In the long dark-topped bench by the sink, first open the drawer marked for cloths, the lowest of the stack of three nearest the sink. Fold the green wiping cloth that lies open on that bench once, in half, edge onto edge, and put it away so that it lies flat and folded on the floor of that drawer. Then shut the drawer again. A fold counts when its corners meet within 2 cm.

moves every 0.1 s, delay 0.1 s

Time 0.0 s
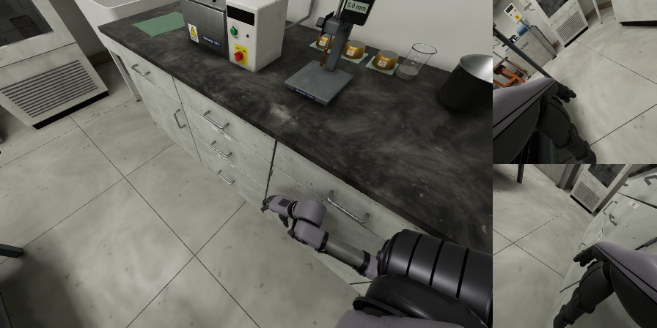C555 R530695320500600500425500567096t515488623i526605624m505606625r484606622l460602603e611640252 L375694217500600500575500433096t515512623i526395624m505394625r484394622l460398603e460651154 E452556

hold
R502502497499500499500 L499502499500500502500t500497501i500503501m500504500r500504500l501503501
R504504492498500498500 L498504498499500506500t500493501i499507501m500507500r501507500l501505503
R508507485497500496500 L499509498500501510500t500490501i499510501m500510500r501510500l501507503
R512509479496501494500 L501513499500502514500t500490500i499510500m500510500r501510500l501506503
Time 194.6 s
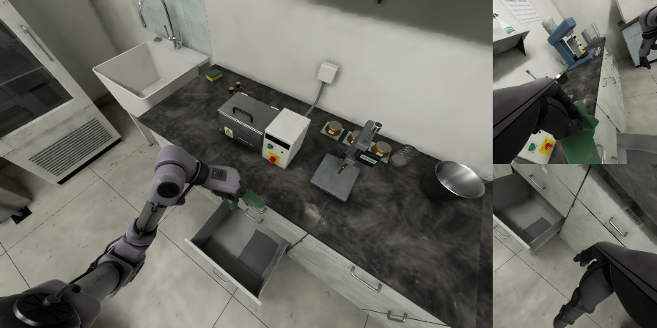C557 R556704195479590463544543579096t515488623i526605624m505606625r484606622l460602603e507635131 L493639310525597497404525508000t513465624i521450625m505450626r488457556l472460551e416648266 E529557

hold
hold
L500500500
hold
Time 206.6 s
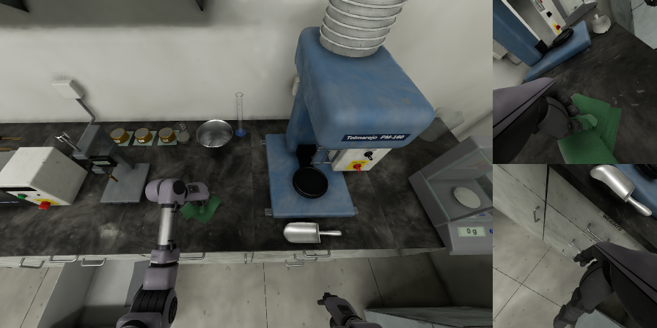C557 R568704226500590457501543590096t515488623i526605624m505606625r484606622l460602603e556635147 L456693325500600501407500462000t513465624i521451625m505450626r488457556l472460551e443649239 E500557

L499491502
L498479507
L498471514499501500500
L498472518
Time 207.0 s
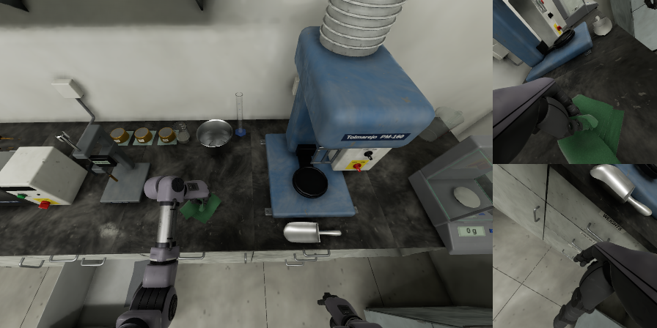C557 R568704226500590457501543590096t515488623i526605624m505606625r484606622l460602603e556635147 L456688326500600500407500462000t513465624i521451625m505450626r488457556l472460551e443648242 E500557

L498480525
L498490530
L498497534
L498500535
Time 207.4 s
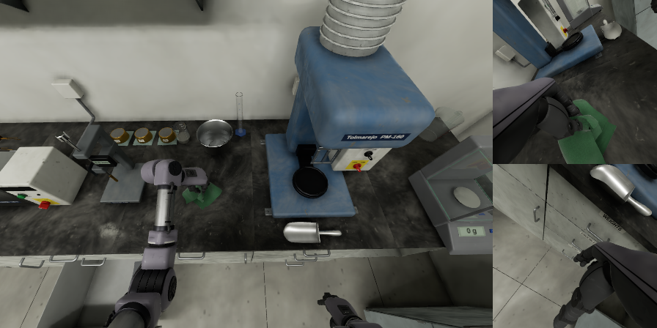C557 R568704226500590457501543590096t515488623i526605624m505606625r484606622l460602603e556635147 L455680336500600499407500463000t513465624i521451625m505450626r488457556l472460551e442642252 E500557

L499502533
L499502528
L500501516
hold
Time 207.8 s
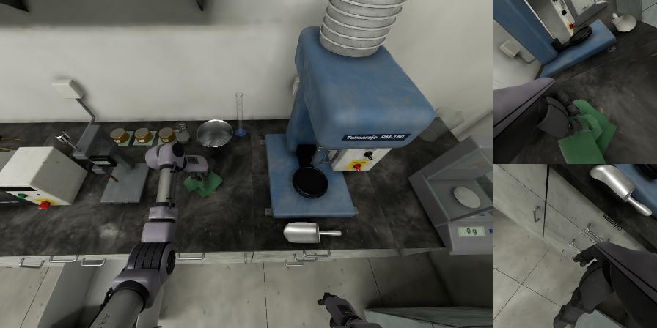C557 R568704226500590457501543590096t515488623i526605624m505606625r484606622l460602603e556635147 L454681350500600499407500463000t513465624i521451625m505450626r488457556l472460551e442631265 E500557

hold
hold
hold
hold
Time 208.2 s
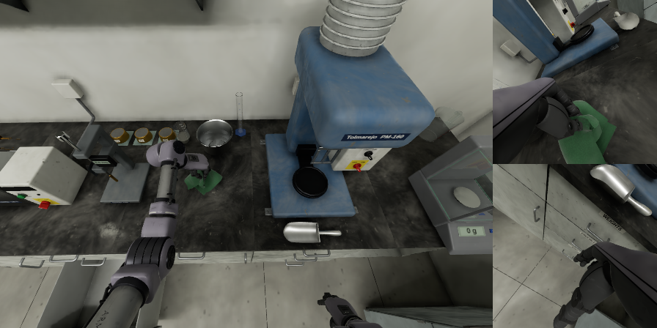C557 R568704226500590457501543590096t515488623i526605624m505606625r484606622l460602603e556635147 L454681351500600499407500463000t513465624i521451625m505450626r488457556l472460551e443630267 E500557

hold
hold
L500492495500496496500
L501484489499492491500
L501478484499489488500
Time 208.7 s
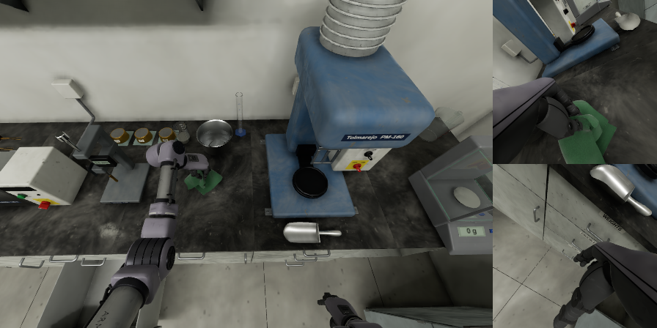C557 R568704226500590457501543590096t515488623i526605624m505606625r484606622l460602603e556635147 L455680351502600499408502461000t513465624i521451625m505450626r488457556l472460551e442631265 E500557

L502476482499488487500
L502474482498487487500
L503474482498488486500
L503474482499488486500
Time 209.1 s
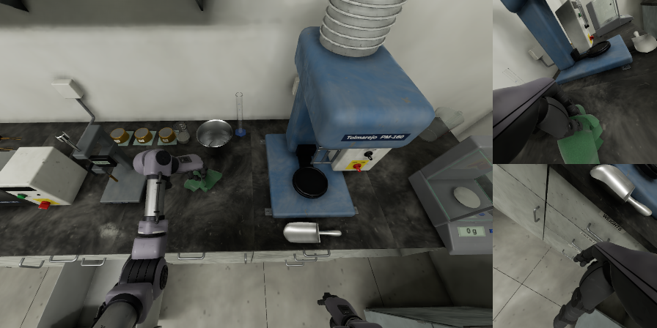C557 R568704226500590457501543590096t515488623i526605624m505606625r484606622l460602603e556635147 L456670344519598500417516446000t512465624i521451625m505450626r488457556l472460551e436639255 E500557

L502476482498487486500
L502478482497487486500
L502480483496488486500
L503483484494489487500
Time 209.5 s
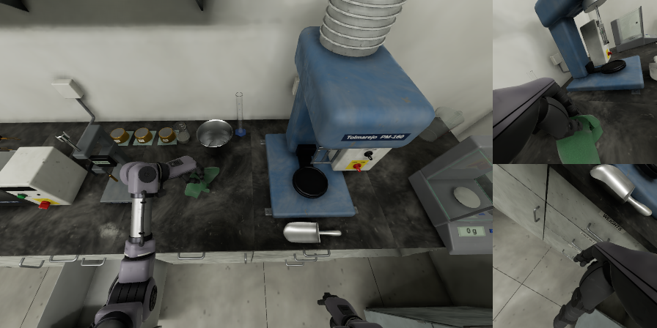C557 R568704226500590457501543590096t515488623i526605624m505606625r484606622l460602603e556635147 L458659336538593503434529431000t512465624i521451625m505450626r488457556l472460551e430645243 E500557

L503486484493489487500
L503487485492489487500
L502488484491489487500
L502488485491489488500
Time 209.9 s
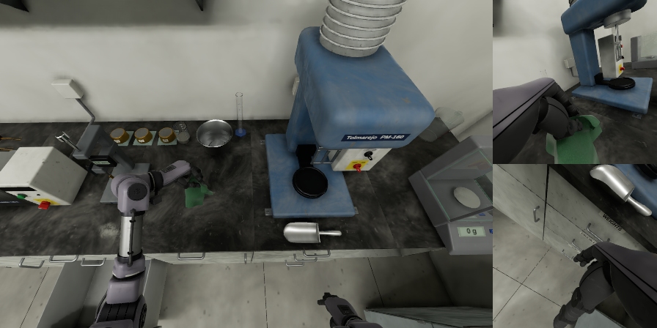C557 R568704226500590457501543590096t515488623i526605624m505606625r484606622l460602603e556635147 L459652329554584502452533419000t512465624i521451625m505450626r488457556l472460551e425648234 E500557

L502489484491489488500
L503489484491489488500
L503489484492490488500
L503489485492490488500
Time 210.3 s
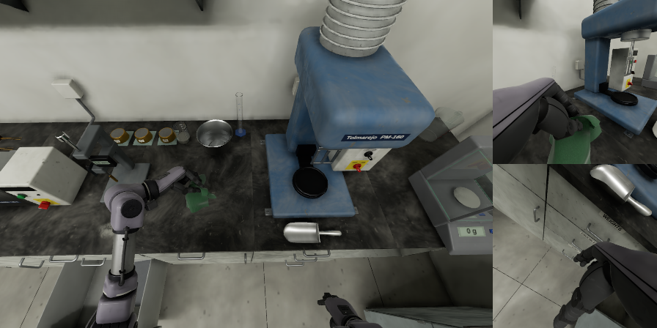C557 R568704226500590457501543590096t515488623i526605624m505606625r484606622l460602603e556635147 L461647323567574501471528408000t512465624i521451625m505450626r488457556l472460551e421650225 E500557

L503489485491489488500
L503489484491489487500
L503489483491489487500
L503489484491489488500
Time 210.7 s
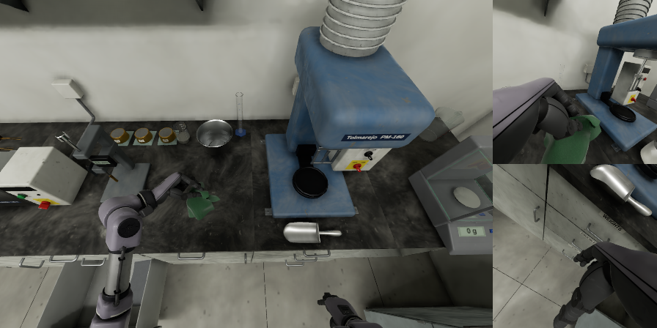C557 R568704226500590457501543590096t515488623i526605624m505606625r484606622l460602603e556635147 L463641316579561504490519402000t512465624i521451625m505450626r488457556l472460551e419652216 E500557

L503489485492490489500
L503491487493491490500
L502493489494493492500
L502496494497496495500
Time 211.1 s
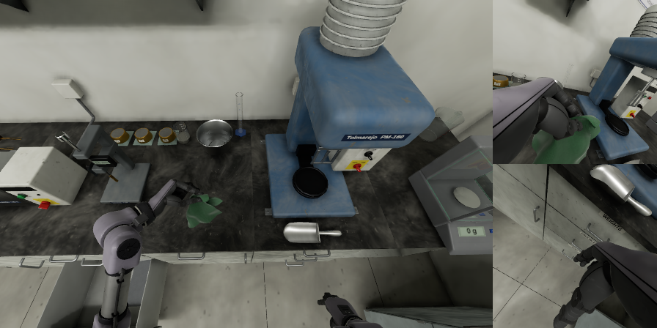C557 R568704226500590457501543590096t515488623i526605624m505606625r484606622l460602603e556635147 L464637311586550509506509401000t512465624i521451625m505450626r488457556l472460551e420653207 E500557

L501498498
hold
hold
hold
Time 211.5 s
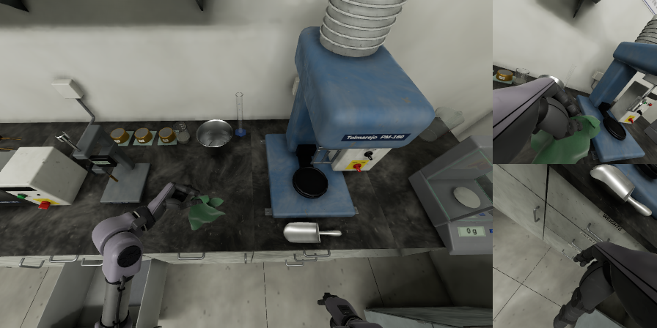C557 R568704226500590457501543590096t515488623i526605624m505606625r484606622l460602603e556635147 L465635308589545512511505401000t512465624i521451625m505450626r488457556l472460551e421653204 E500557

hold
hold
hold
hold
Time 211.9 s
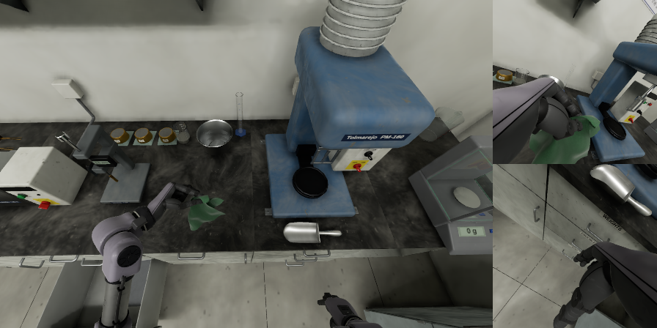C557 R568704226500590457501543590096t515488623i526605624m505606625r484606622l460602603e556635147 L465635308589545512511505401000t512465624i521451625m505450626r488457556l472460551e421653204 E500557

hold
hold
hold
hold
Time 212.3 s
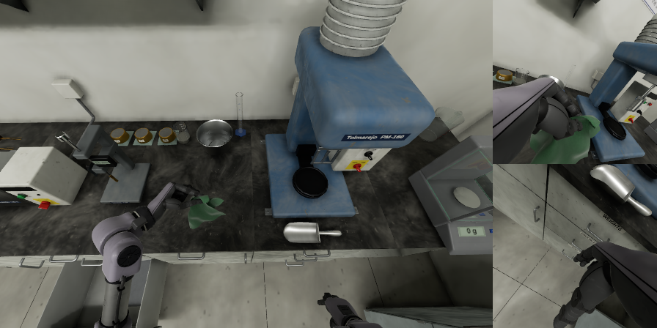C557 R568704226500590457501543590096t515488623i526605624m505606625r484606622l460602603e556635147 L464635308589545512511505401000t512465624i521451625m505450626r488457556l472460551e421653204 E500557

hold
hold
hold
hold
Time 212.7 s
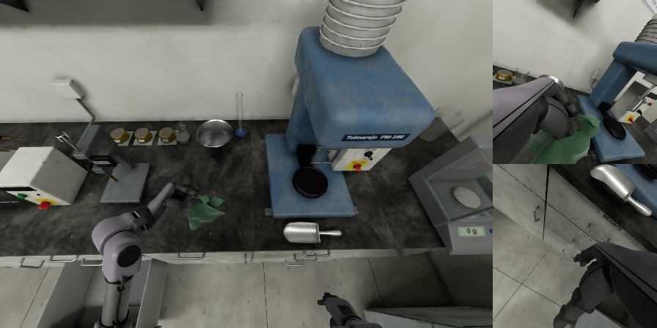C557 R568704226500590457501543590096t515488623i526605624m505606625r484606622l460602603e556635147 L464635308589545512511505401000t512465624i521451625m505450626r488457556l472460551e421653204 E500557

hold
hold
hold
hold
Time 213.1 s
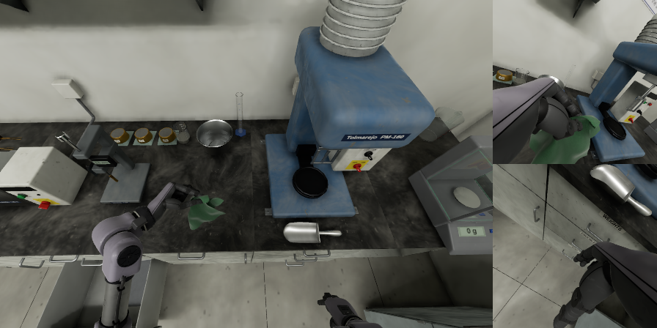C557 R568704226500590457501543590096t515488623i526605624m505606625r484606622l460602603e556635147 L464635308589545512511505401000t512465624i521451625m505450626r488457556l472460551e421653204 E500557

L498501515
L497502531
L496501544
L495502548
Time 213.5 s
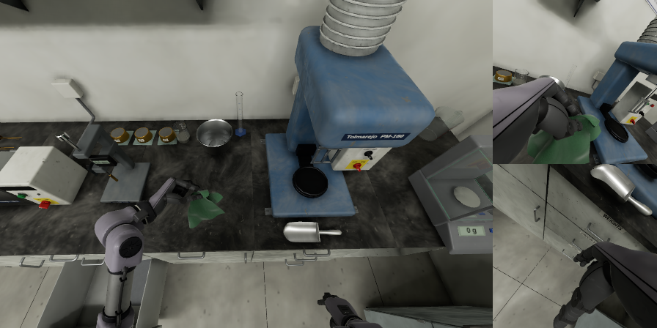C557 R568704226500590457501543590096t515488623i526605624m505606625r484606622l460602603e556635147 L464636314589545512511505401000t512465624i521451625m505450626r488457556l472460551e422653210 E500557

L495503548
L495502548500500501500
L495502548
L495503548
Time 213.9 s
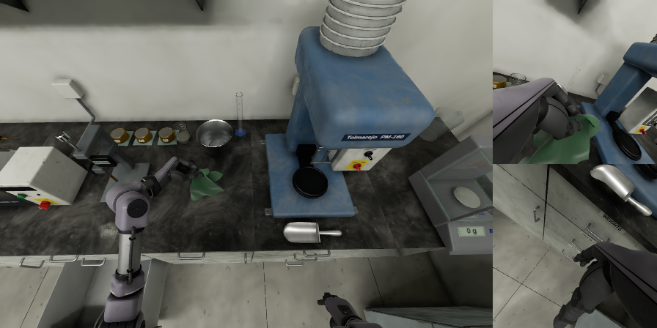C557 R568704226500590457501543590096t515488623i526605624m505606625r484606622l460602603e556635147 L462637334589545511510505401000t512465624i521451625m505450626r488457556l472460551e426650229 E500557

L496507544500500500500
L496512538
L497523519
L499532501500499501500
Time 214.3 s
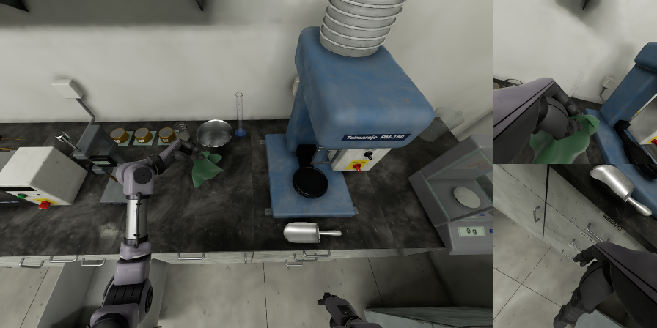C557 R568704226500590457501543590096t515488623i526605624m505606625r484606622l460602603e556635147 L460639351589545510509505401000t512465624i521451625m505450626r488457556l472460551e428644245 E500557

L500534487
L500530481500498501500
L499527479
L500525478501499502500
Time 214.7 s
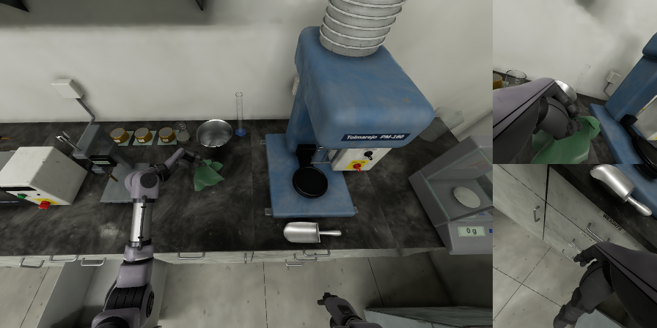C557 R568704226500590457501543590096t515488623i526605624m505606625r484606622l460602603e556635147 L460653350588546511510505401000t512465624i521451625m505450626r488457556l472460551e429647240 E500557

L500525478501499502500
L500525478
L500526477500499501500
L499525478500499501500
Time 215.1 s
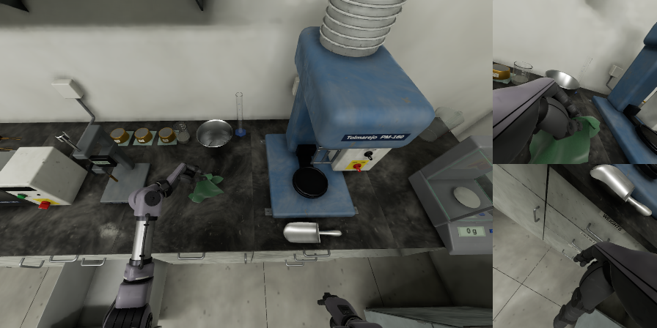C557 R568704226500590457501543590096t515488623i526605624m505606625r484606622l460602603e556635147 L460663341587547513512506401000t512465624i521451625m505450626r488457556l472460551e429651229 E500557

L499524477501499502500
L500523477501499502500
L500522475501498503500
L500521475501498503500
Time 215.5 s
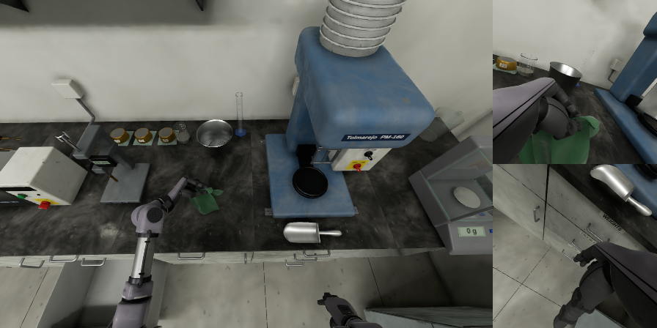C557 R568704226500590457501543590096t515488623i526605624m505606625r484606622l460602603e556635147 L459674332585550515513507401000t512465624i521451625m505450626r488457556l472460551e429654218 E500557

L500519473501499504500
L500519472501499505500
L500517471501499506500
L501516472501498506500
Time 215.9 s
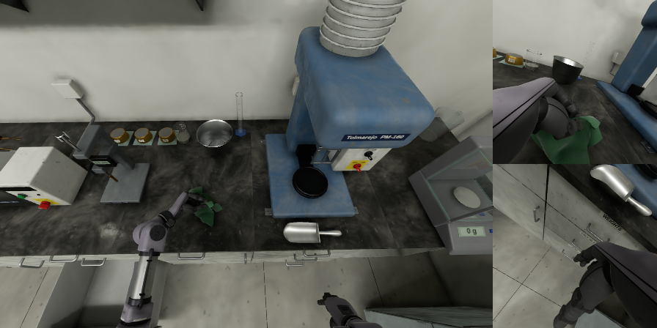C557 R568704226500590457501543590096t515488623i526605624m505606625r484606622l460602603e556635147 L459682321582554518515510402000t512465624i521451625m505450626r488457556l472460551e430655206 E500557

L501514474500498505500
L501512477500499504500
L500508486500500503500
L500503495
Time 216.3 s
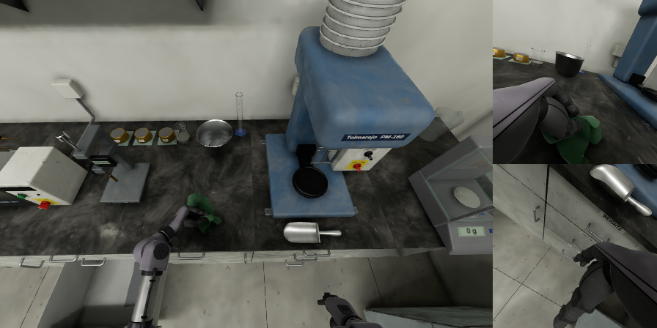C557 R568704226500590457501543590096t515488623i526605624m505606625r484606622l460602603e556635147 L459688310577560520517512402000t512465624i521451625m505450626r488457556l472460551e432655195 E500557

hold
hold
hold
hold
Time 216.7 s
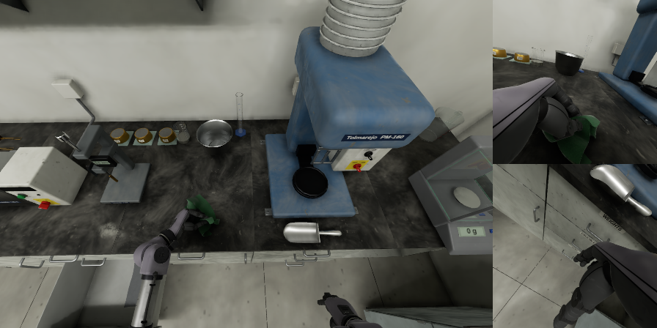C557 R568704226500590457501543590096t515488623i526605624m505606625r484606622l460602603e556635147 L459689308576561520516512402000t512465624i521451625m505450626r488457556l472460551e433655194 E500557

hold
L502487506500500499500
L504473512500501497500
L506462517500501496500
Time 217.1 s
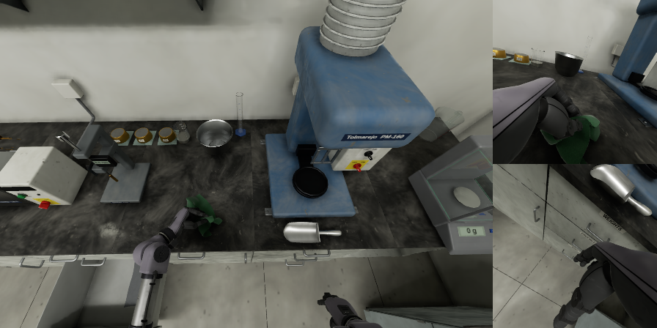C557 R568704226500590457501543590096t515488623i526605624m505606625r484606622l460602603e556635147 L460686310577560520516512402000t512465624i521451625m505450626r488457556l472460551e433655194 E500557

L507458518499501495500
L509457519499502495500
L510458521499502495500
L512460524499502496500
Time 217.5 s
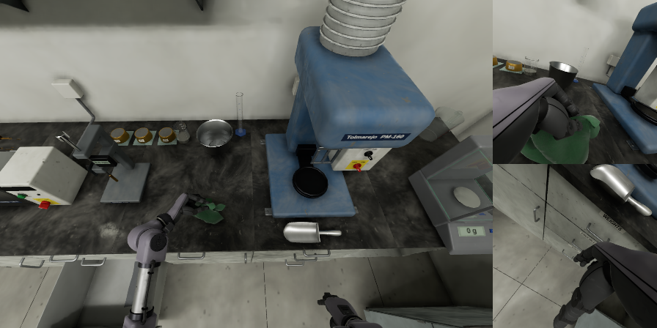C557 R568704226500590457501543590096t515488623i526605624m505606625r484606622l460602603e556635147 L463668317582555518515510402000t512465624i521451625m505450626r488457556l472460551e433655202 E500557

L514462526499501496500
L517464529499501496500
L518467531500501497500
L519468532500502497500
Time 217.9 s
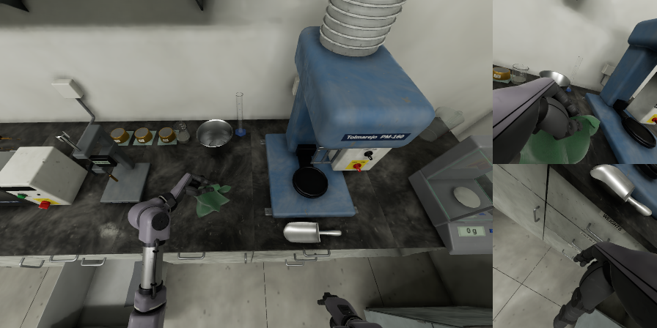C557 R568704226500590457501543590096t515488623i526605624m505606625r484606622l460602603e556635147 L470652328585551515513507401000t512465624i521451625m505450626r488457556l472460551e439655217 E500557

L520467532499502497500
L519468531499501497500
L519468531500501497500
L516474526500501498500
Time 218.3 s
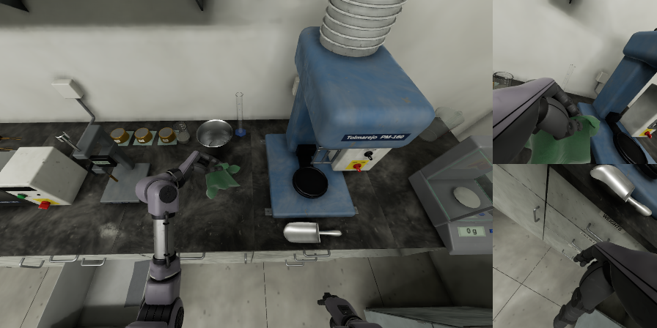C557 R568704226500590457501543590096t515488623i526605624m505606625r484606622l460602603e556635147 L478639342587547513511506401000t512465624i521451625m505450626r488457556l472460551e448651234 E500557

L512479520500500498500
L507488510
L502496503
L500500500500500500500
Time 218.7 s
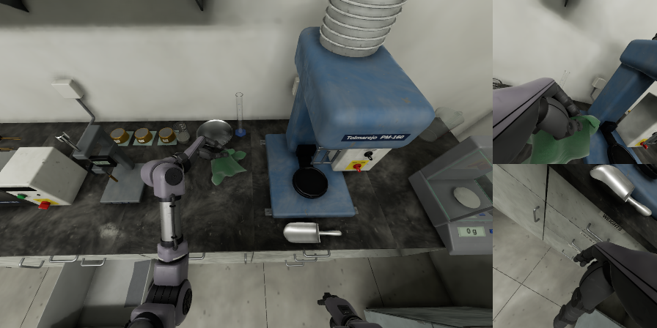C557 R568704226500590457501543590096t515488623i526605624m505606625r484606622l460602603e556635147 L482631349588545512511505401000t512465624i521451625m505450626r488457556l472460551e453646244 E500557

hold
hold
hold
B499501500
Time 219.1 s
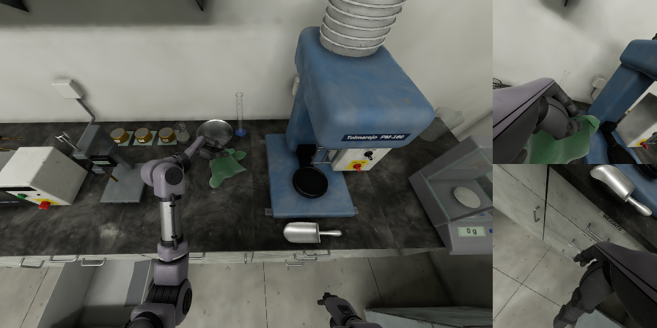C557 R568704226500590457501543590096t515488623i526605624m505606625r484606622l460602603e556635147 L482631349588545512511505401000t512465624i521451625m505450626r488457556l472460551e453646245 E500557

B494506500
B485515501
B474526502
B465535502
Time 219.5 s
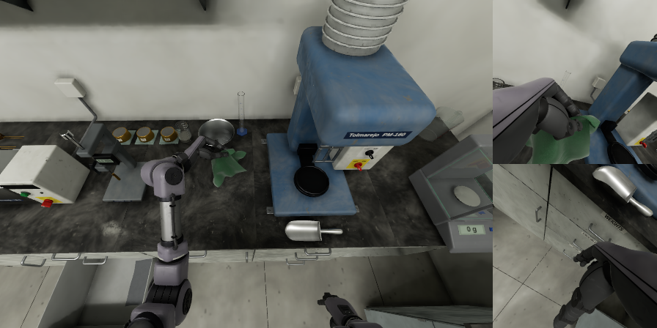C557 R569704227500590457501543590096t515488623i526605624m505606625r484606622l460602603e557635148 L483631349589545512511505401000t512465624i521451625m505450626r488457556l472460551e454646246 E500557

B458541502
B455543502
B455544502
B458540502
